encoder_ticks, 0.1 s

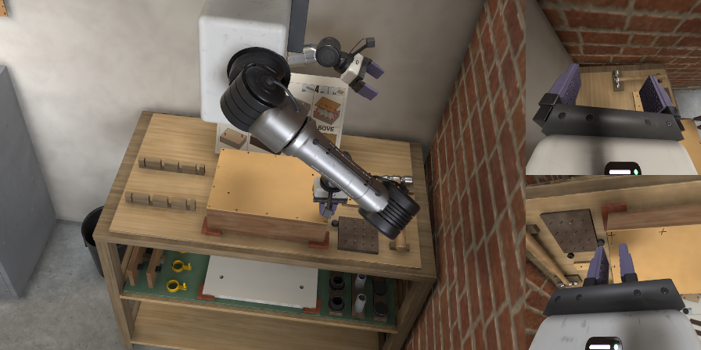R joints 59 13 -126 107 44 -65 18, 249 -26 172, 0 0 -100, -99 -12 0, 20. L joints -31 14 16 136 32 -44 164, 352 324 373, 89 -13 -44, -18 -98 -6, 94. Torso joints 609. Base. Camera 130 -1105 1416, -5 69 -73, 99 12 5
2723,2197,620,3268,2554,1307,2253,20,1694,2208,2226,3596,2416,1548,3911,94,609,0,0,2048

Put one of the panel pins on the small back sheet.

2742,2183,595,3269,2560,1324,2173,20,1693,2208,2226,3596,2416,1548,3911,94,609,0,0,2048
